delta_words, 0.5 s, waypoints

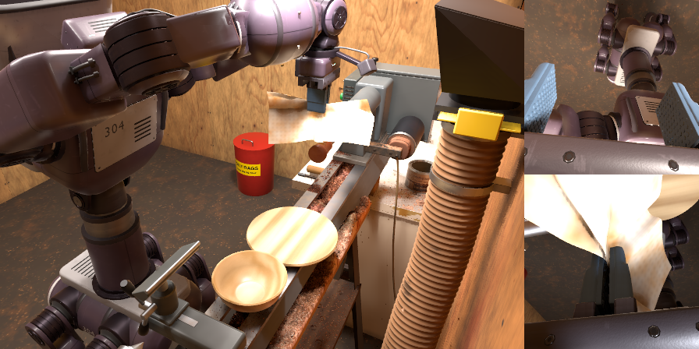R 110 290 773, -1 100 -1, -49 -1 -87, 3. L -24 177 937, 0 100 0, -48 0 -87, 94. Camera 605, -1 51 86, 100 2 0

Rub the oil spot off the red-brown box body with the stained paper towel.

R right 10 down 3 away 20 tipaway 1 open 3
